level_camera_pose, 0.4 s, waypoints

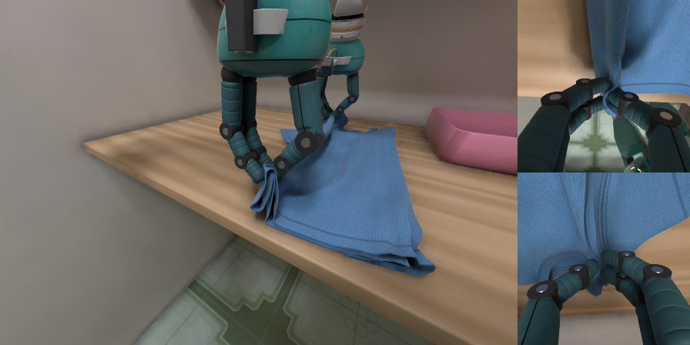R 178 88 455, 12 96 24, -84 -3 54, 0, tips 0 -13 146, 12 5 147, -12 3 147. L 8 91 171, 0 100 0, 84 1 -54, 0, tips 0 12 145, 12 -2 147, -12 -2 145. Base. Head -3 30. Camera 948, 0 50 87, 100 0 0
R545522364512596524416497554000t500500500i500500500m500500500 L502523293500600500584501446000t500500500i500500500m500500500 B500500500 E500500

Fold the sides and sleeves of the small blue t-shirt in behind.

R547519362514595527416497554000t500516493i500490496m500488494 L505520291t500487494i500511495m500507497
